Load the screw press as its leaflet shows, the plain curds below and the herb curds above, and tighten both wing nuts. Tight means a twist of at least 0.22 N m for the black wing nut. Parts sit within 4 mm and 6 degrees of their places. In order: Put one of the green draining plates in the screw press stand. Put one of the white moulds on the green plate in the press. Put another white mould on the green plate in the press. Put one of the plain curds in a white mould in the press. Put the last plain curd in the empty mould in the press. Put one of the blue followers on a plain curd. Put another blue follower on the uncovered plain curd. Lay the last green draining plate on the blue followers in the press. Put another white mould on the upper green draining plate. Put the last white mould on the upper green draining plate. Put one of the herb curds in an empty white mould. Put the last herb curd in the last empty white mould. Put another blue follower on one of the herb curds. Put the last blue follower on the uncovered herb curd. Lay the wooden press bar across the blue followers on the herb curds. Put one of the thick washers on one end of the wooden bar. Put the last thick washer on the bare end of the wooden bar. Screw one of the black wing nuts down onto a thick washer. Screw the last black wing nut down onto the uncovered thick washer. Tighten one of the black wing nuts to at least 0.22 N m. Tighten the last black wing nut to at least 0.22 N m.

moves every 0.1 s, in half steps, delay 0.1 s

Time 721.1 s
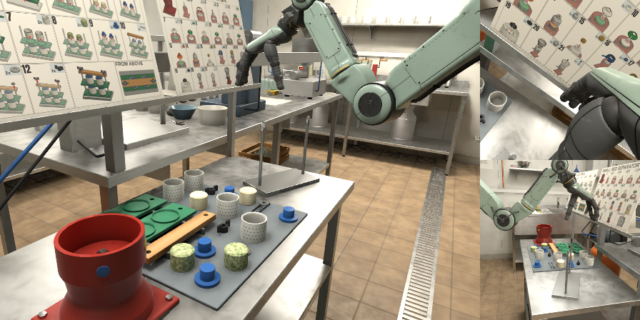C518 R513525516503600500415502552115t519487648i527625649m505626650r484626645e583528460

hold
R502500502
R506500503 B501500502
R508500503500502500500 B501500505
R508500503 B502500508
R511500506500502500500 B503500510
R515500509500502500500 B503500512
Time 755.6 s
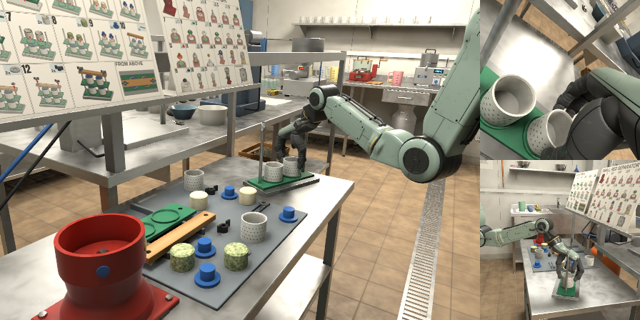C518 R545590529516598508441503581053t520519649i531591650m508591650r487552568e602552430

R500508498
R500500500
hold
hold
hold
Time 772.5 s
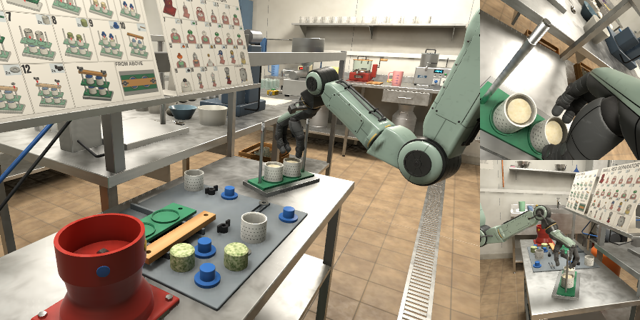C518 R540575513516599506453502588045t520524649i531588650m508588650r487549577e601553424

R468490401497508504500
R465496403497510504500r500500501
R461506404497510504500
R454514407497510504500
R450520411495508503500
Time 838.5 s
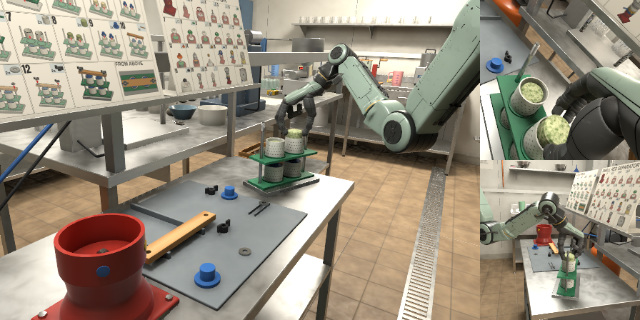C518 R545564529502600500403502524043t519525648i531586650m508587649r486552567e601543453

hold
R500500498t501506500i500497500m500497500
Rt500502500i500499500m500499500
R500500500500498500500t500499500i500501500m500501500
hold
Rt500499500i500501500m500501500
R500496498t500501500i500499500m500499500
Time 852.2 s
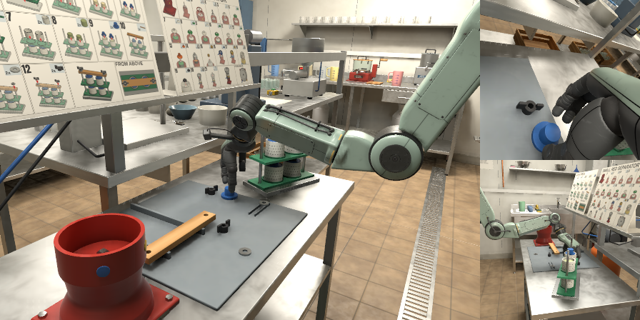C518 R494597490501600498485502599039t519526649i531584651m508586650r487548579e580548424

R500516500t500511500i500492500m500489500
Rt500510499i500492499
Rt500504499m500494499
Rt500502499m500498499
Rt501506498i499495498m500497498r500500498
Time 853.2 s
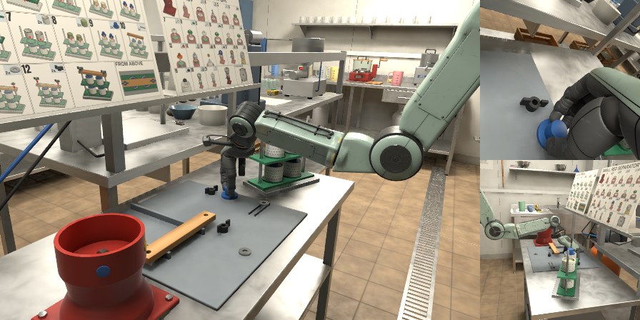C518 R494599490501600498485502599022t519535648i531575650m508576650r487548574e581548423

R517462497500498498500r500501497
R533446495500492498500
R552436490500488500500t501509498r500501497
R566430491500486500500t501510498i499494499m500496499r500501497
R572428494498484500500
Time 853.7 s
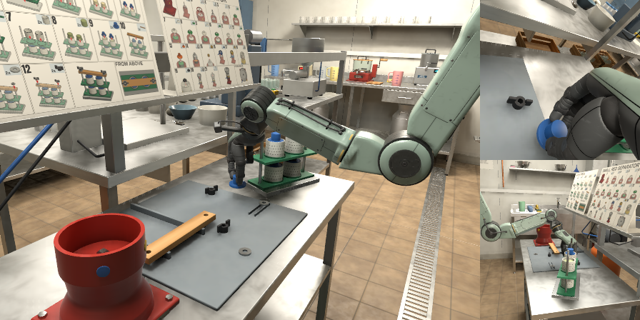C518 R503585488501600499479502598022t519535648i531575650m508576650r487550570e589551421

R572430496498484498500r500502498
R571432499498486498500m500496498
R571432512500486498500
R571432526500484498500
R566438545498484498500
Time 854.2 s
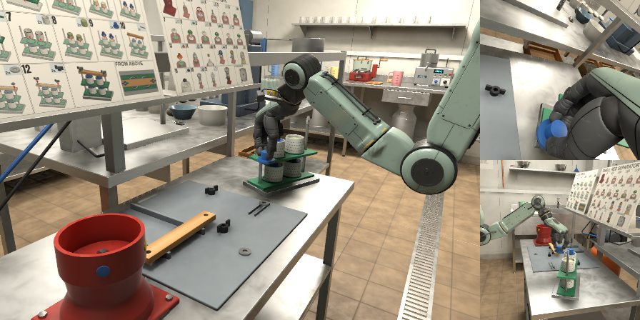C518 R525563490502600499463501593022t519535649i531575650m508576650r487552567e598554420

R557444560498484498500
R551450571498484500500
R546458576500486500500
R543474582500486498500
R538492587500486498500
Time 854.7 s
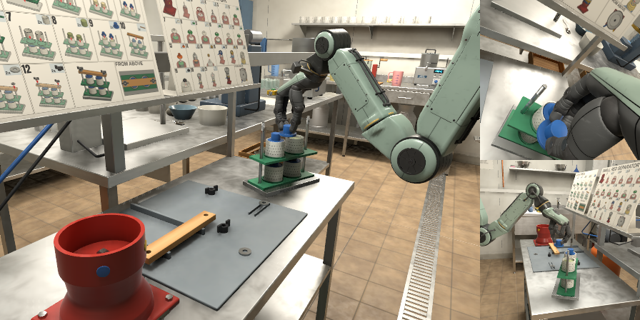C518 R539551510502600498449502586022t519535649i531575650m508576650r487552567e597550434

R532514588502486500500
R527528581502488500500
R519534560502492500500
R510532538
R503518517
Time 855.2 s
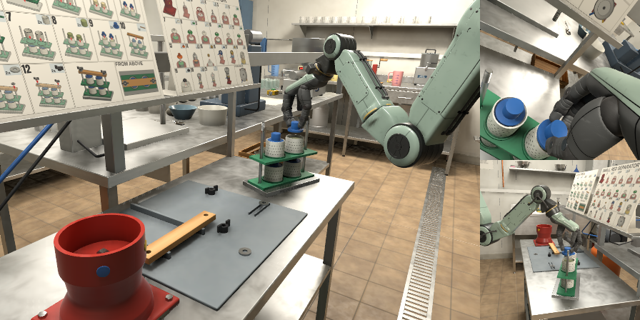C518 R545557528502600499441503581021t519535649i531575650m508576650r487552567e599548443

R499504504
hold
hold
hold
R500502498495500503500
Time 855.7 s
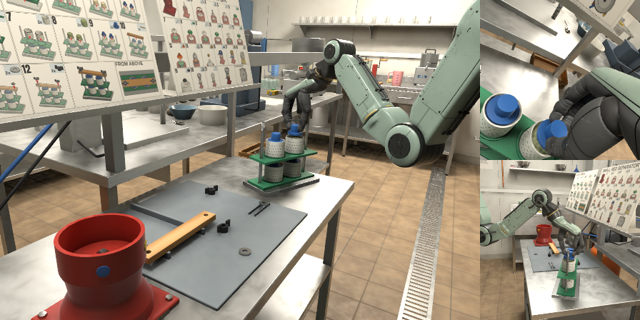C518 R546559529502600499441502581021t519535649i531575650m508576650r487552567e599548442

R500504498493500505500
R500506500495500503500
R500510500
R500510500
R500508500
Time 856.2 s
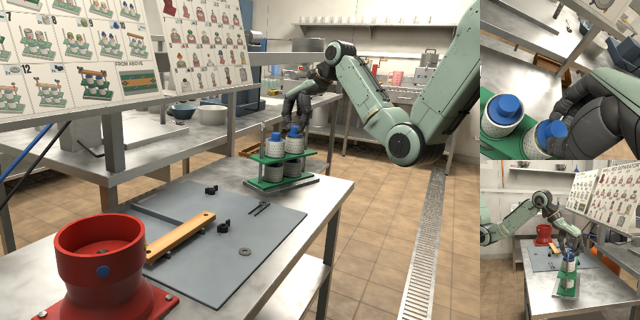C518 R545561529500600496441503581021t519535649i531575650m508576650r487552567e600548442

R500508500
R500510500
R500510500
R500510498t502510498
hold
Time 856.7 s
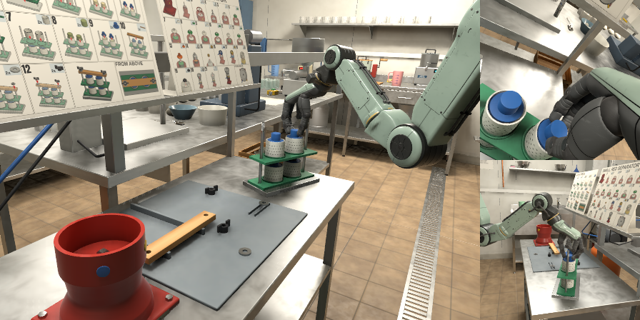C518 R545563529500600496441503581021t519535649i531575650m508576649r487552567e600549441

R500498500
R500500500
hold
hold
hold
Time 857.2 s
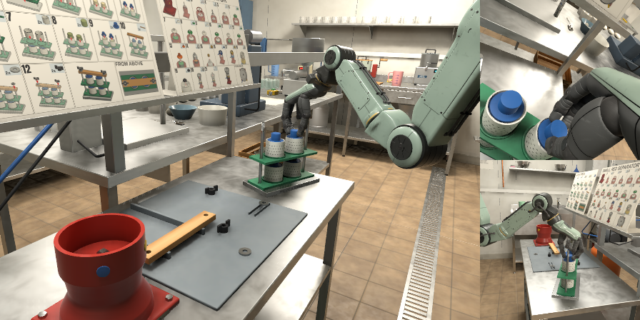C518 R545563529500600496441503581021t520535649i531575650m508576649r487552567e600549441

hold
R500500500500498500500t501507498i499496498m500498499
Rt500502500i500499500m500499500
Rt500499500i500501500m500501500
hold
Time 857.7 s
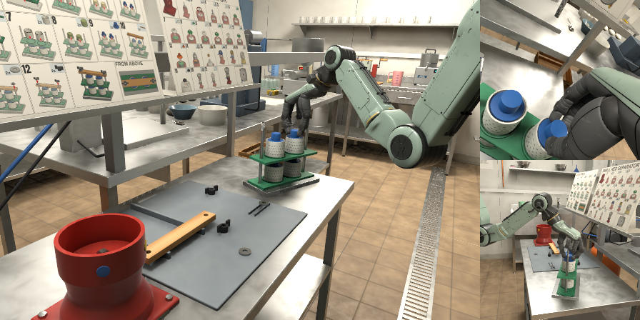C518 R545563529500600496440503580025t520533649i531576651m508578650r487552567e600549442

Rt500499500i500501500m500501500
R500498500t500499500i500501500m500501500
R500478500t500497500i500504500m500504500
R499460496t500499500i500502500m500501500r500499501
R492460476500498500500t500496500i500506500m500504500r500498504
R481468452500496500500t500494500i500507500m500506500r500499506
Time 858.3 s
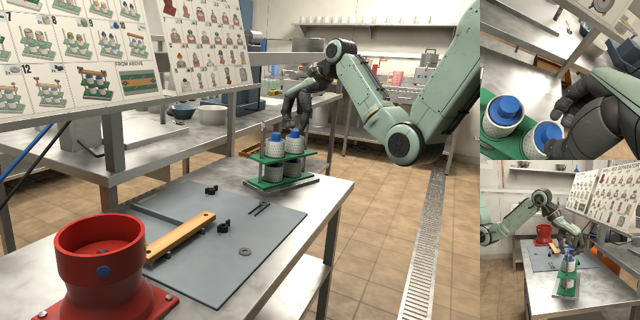C518 R544555525500600496440503580033t519530649i531582651m508582650r487550570e599548443

R472476426500494500500t500491500i500510499m500510500r500499506
R464482411500492500500t500491499i500509499m500510500r500499507
R459490404500490500500t500494500m500506500r500499506
R457496404500492500500i500503500r500499504
R457508406498492498500
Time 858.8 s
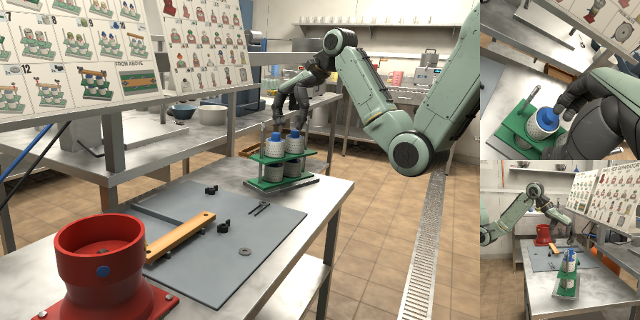C518 R535552503500600498435502576053t519520649i531592650m508592650r487549579e598551432

R454518409498490498500r500500501
R449528415500490500500
R447536418500490500500
R444544422498490500500
R441548426498492502500
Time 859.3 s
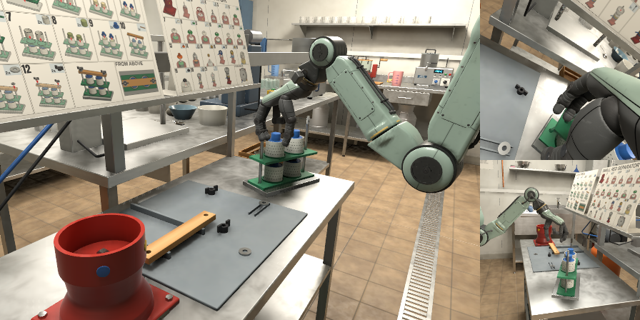C518 R520561479502600498428503569053t519519649i531592650m508592650r487549580e600554420

R439546427500492502500
R439542425500492500500
R435536425500492500500
R431530424500490502500
R429526424500490502500
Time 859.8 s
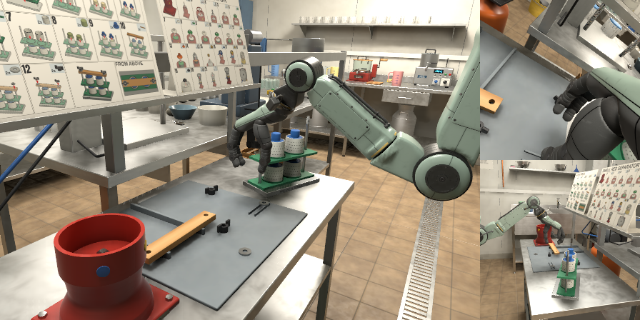C518 R500572456502600499422503563053t519520649i531592650m508592650r487549580e599554414

R427526425500492502500
R429528428500492502500
R428530430500490500500
R426532431500490500500
R426532433500492502500
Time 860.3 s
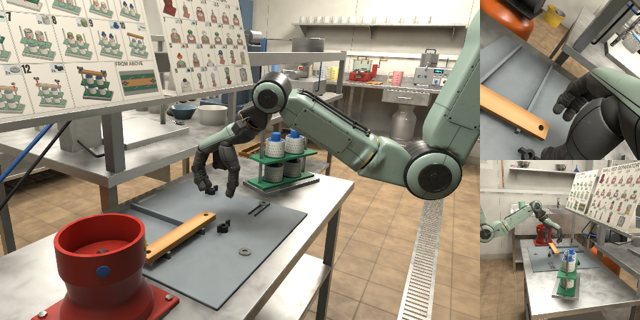C518 R482580438503600500418503557053t519520649i531592650m508592650r487549580e589552411

R429538436500492502500
R436544443500492502500
R456544460500494502500
R473538477
R489522490
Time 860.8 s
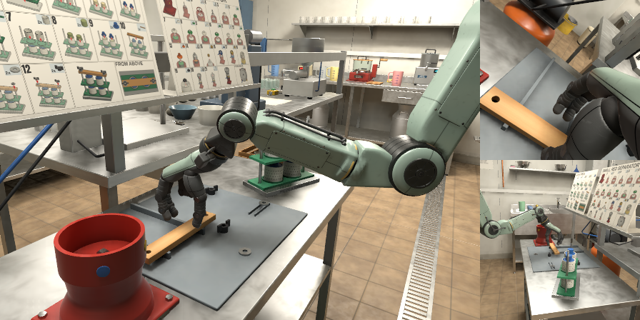C518 R467592424503600500415503552053t519520649i531592650m508592650r487549580e580549408

hold
hold
hold
hold
hold
R498512502
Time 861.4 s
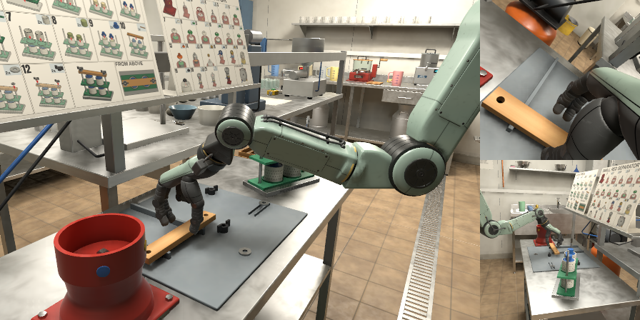C518 R467592424503600500415502552053t519520649i531592650m508592650r487549580e580549408

R498524502t500502500i500499500m500498500
R500528502t500506500i500495500m500495500
R500524502t500509500i500492500m500492500
R500516500t500511500i500490500m500490500
Rt500511500i500489500m500489500
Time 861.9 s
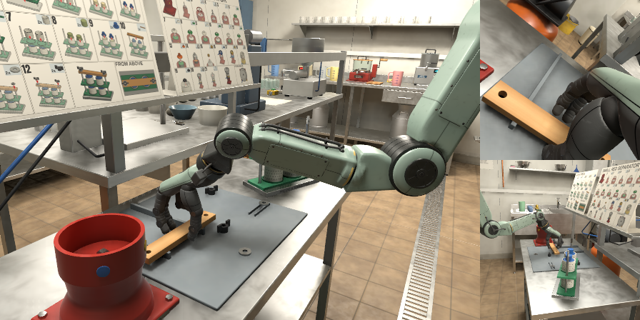C518 R467598425503600500415502552037t519528649i531584650m508584650r487549580e581550408

Rt500511500i500489500m500489500
Rt500504499i499499500m500499499
Rt501515495i499497498m499496497r500500497
Rt503525492i498492497m499491495
Rt503525492i498489496m499489495r500500496
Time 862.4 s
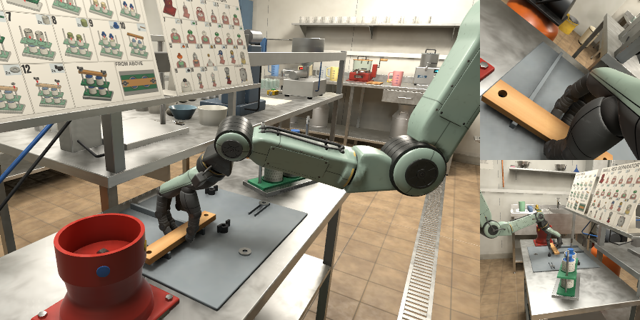C518 R467598424503600500415502552030t520532648i531582650m508582650r487549577e581550408

Rt502525492i498486496m500486495r500500497
R502496502t502524493r500500497
R507480507i499487497r500500497
R514462516500502500500r500501497
R529450533500504500500
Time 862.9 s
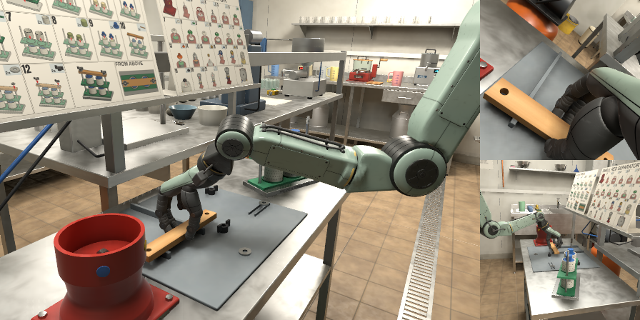C518 R468594426502600500415502553030t520532648i531581650m509581650r487549572e582550409

R542444552500506500500r500501497
R550442563500508498500
R554440568500510498500r500501497
R555442570500510498500
R555442570500510498500
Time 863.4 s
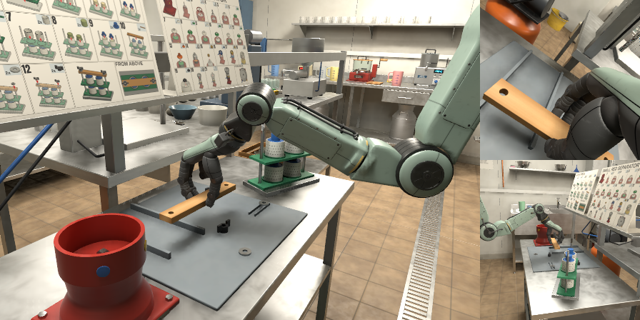C518 R481580441502600500419502558030t520532648i531581650m509581650r487551569e588552413

R555446570500510498500
R555448574500510498500
R552448575500510498500
R551448575500508498500
R548444577502508498500
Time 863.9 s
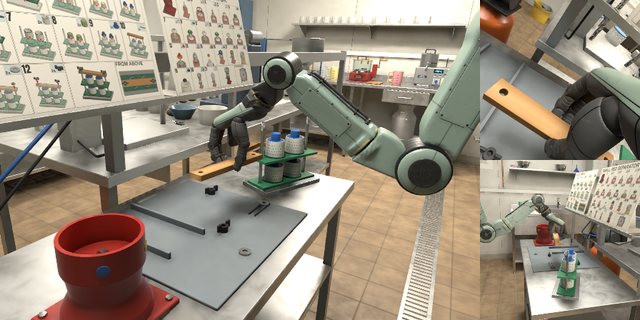C518 R497563463502600499425502566030t520532648i531581650m509581650r487551568e590552418

R547440575502510498500
R547438575500510498500
R545440574500510498500
R548448577500510498500
R552458581500510498500
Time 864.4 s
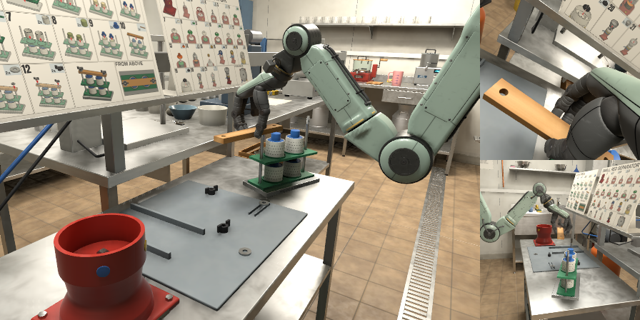C518 R509549482502600499430502572030t520532649i531581650m509581650r487551568e586549429

R555468586500510500500
R557480586500510500500
R559490587500510498500
R559496587502508498500
R557502584502508500500
